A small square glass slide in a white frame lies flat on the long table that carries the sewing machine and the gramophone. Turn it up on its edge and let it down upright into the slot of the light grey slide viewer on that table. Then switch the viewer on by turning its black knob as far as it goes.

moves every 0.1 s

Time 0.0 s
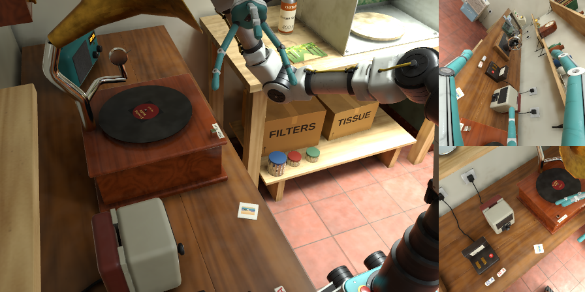C543 R519596418505533406412457480175t500404700i583548700m417548700e550654492

R502499499t500502500i498499500m502499500
Rt500507500i493496501m507496501
Rt500525505i477487506m523487506
Rt500530506i476486506m524486506
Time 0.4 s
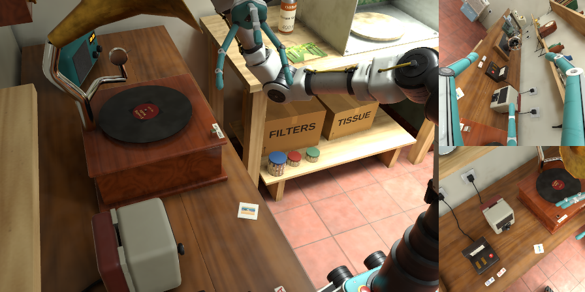C543 R519596418505533406412457480143t500422703i568539704m432539704e550654492

Rt500530504i479488503m521488503
Rt500530501i488493500m512493500
Rt500530500i491495499m509495499
Rt500529497i491495498m509495498
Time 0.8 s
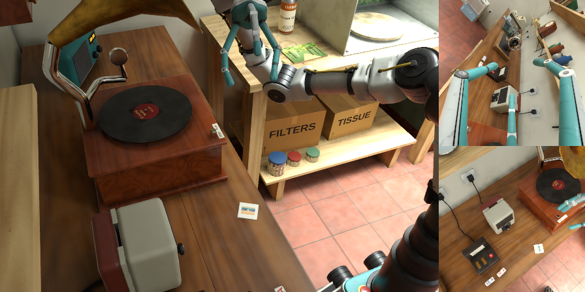C543 R519596418505533406412457480087t500464705i549528705m451528705e550654492

Rt500529495i491495498m509495498
Rt500528493i492495497m508495497
Rt500527491i492495497m508495497
Rt500526489i493496497m507496497
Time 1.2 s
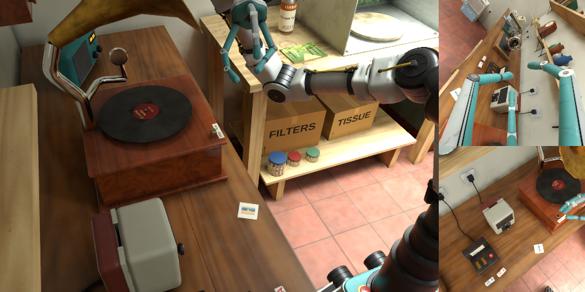C543 R519596418505533406412457480046t500501695i537521701m463521701e550654492

Rt500525487
Rt500524485
Rt500523484
Rt500521482
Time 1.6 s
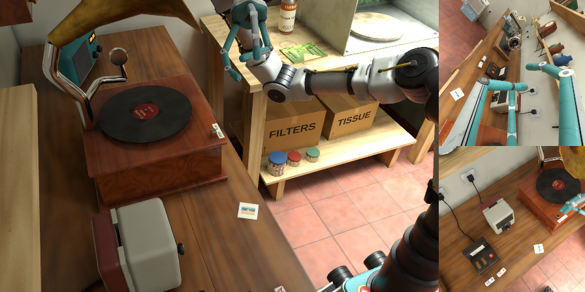C543 R519596418505533406412457480064t500534675i535520699m465520699e550654492

Rt500520481
R502498499t500515482
R503497499
hold
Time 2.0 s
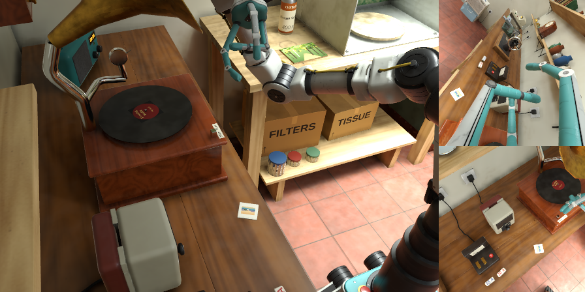C543 R519596418505533406412457480076t500553654i535520699m465520699e550654492

hold
hold
R502501497501502497500e508499511
R503505495503505493500e514497521
R503511492505509486500e518497525
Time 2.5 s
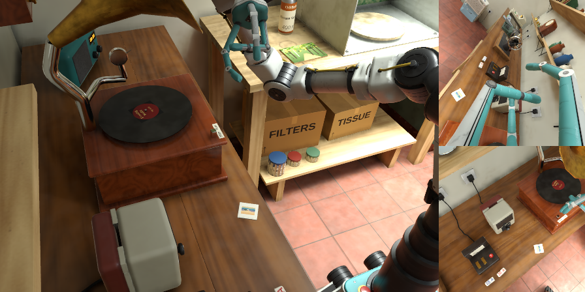C543 R519597418504534406410460482076t500553654i535520699m465520699e551654494

R504517490506512480500
R503524487507516474500
R503529486508518471500
R503534485509520468500
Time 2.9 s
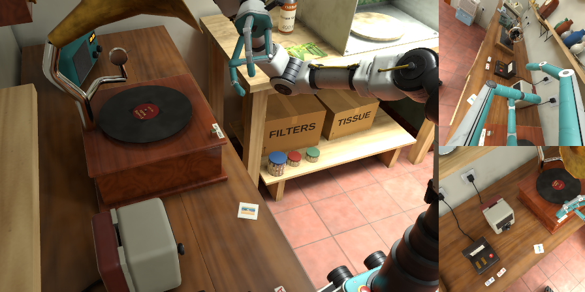C543 R520604414499540408401484494076t500553654i535520699m465520699e557653501

R503537485509521467500
R503540485509522467500
R504541485509522467500
R504542485509523468500
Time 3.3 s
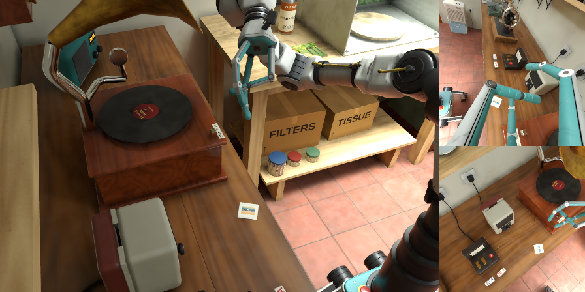C543 R520617410495550414404520517076t500553654i535520699m465520699e562653507

R503543486509524468500
R503545486509524469500
R503546487509525470500
R502548488508526470500
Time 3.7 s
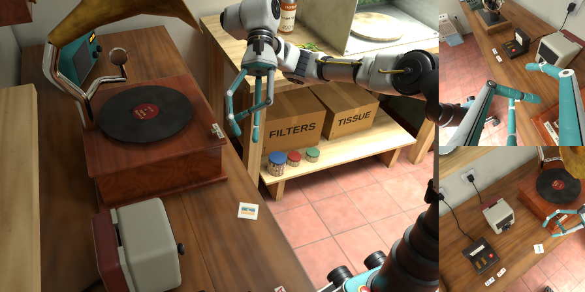C543 R520633407493561421424547544076t500553654i535520699m465520699e566651512

R503548488508527471500
R503550489508527472500
R503551489508528473500e506499505
R503552490507529474500
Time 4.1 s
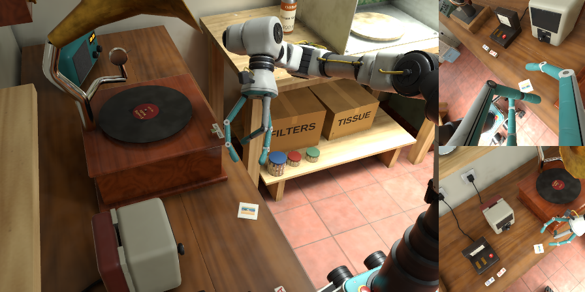C543 R521649404491570429458562566076t500553654i535520699m465520699e569649514

R503552491507529475500
R503549492506527477500
R504545494505525480500
R504537496504520485500
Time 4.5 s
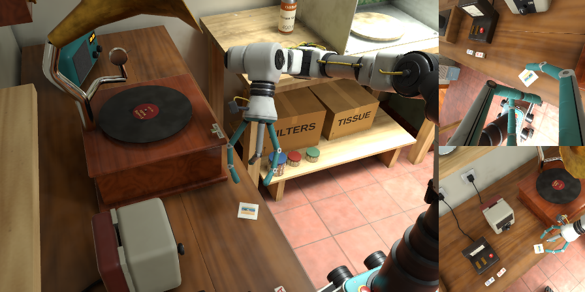C543 R521664402490577436492563577076t500553654i535520699m465520699e570650515

R503528498503515489500
R502516499502509493500
hold
hold
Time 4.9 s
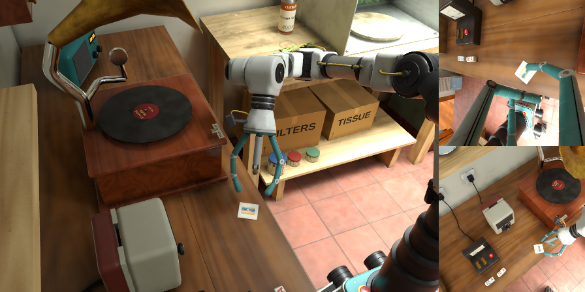C543 R521674402490580441513560579076t500553654i535520699m465520699e570651515

R501500499500501500500
R501499499
hold
R501500499
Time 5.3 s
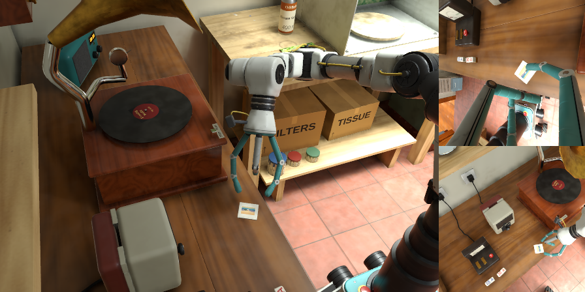C543 R521674402490580441514560579076t500553654i535520699m465520699e571651515

R499507500
R498516500
R497525500
R498530500
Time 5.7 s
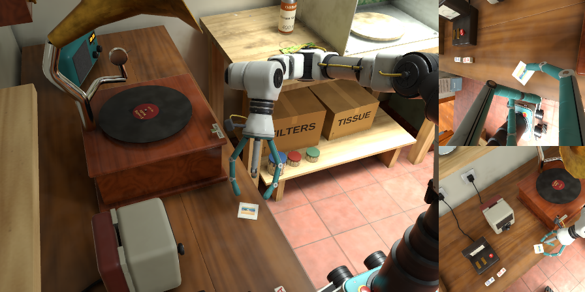C543 R521678402490580441513560579076t500553654i535520699m465520699e572652515

R499527500
R500521500
R501513500
hold
